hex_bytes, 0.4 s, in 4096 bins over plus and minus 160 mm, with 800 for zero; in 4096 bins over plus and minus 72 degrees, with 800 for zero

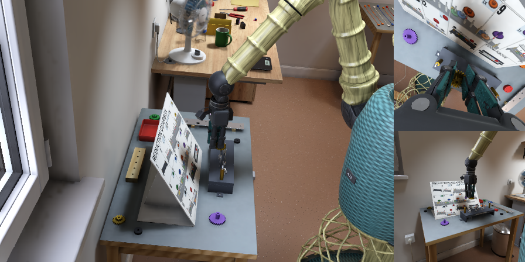R 130 947 1361, 1 100 -1, -18 1 98, 22. Camera 1123, 4 55 83, 100 -7 0

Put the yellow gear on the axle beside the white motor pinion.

7C18008967F87FF824D93
